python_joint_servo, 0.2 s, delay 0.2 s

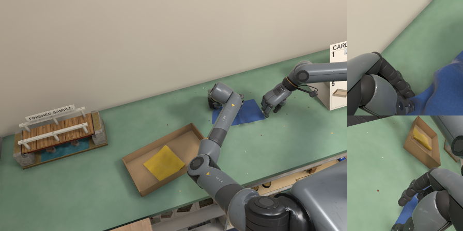R joints 84 78 -91 112 125 -44 -56, 525 -161 80, 7 0 -100, 3 100 0, 17, tips 17 23 124, 26 70 125, 6 44 75, -13 40 67. L joints 55 20 -52 71 34 -63 38, 703 0 17, -3 1 -100, -96 29 3, 0, tips 16 -37 123, 24 -52 125, 6 -50 125, -13 -48 121. Torso joints 653. Camera -50 464 1027, 60 -19 -77, -38 -92 -7
right.servo_j([1.463, 1.363, -1.587, 1.959, 2.181, -0.761, -0.985])
right.gripper.move(0.017)
right.move_thumb(0.017, 0.023, 0.124)
right.move_index(0.026, 0.070, 0.125)
right.move_middle(0.006, 0.044, 0.075)
right.move_ring(-0.013, 0.040, 0.067)
left.servo_j([0.960, 0.348, -0.908, 1.233, 0.587, -1.107, 0.671])
left.gripper.move(0.000)
left.move_thumb(0.016, -0.037, 0.123)
left.move_index(0.024, -0.052, 0.125)
left.move_middle(0.006, -0.050, 0.125)
left.move_ring(-0.013, -0.048, 0.121)
torso.move(0.653)

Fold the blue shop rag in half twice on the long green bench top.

right.move_thumb(0.017, 0.024, 0.124)
right.move_ring(-0.013, 0.041, 0.066)
left.servo_j([0.914, 0.375, -0.894, 1.334, 0.526, -1.202, 0.791])
left.move_thumb(0.019, -0.053, 0.118)
left.move_index(0.023, -0.043, 0.121)
left.move_middle(0.006, -0.045, 0.123)
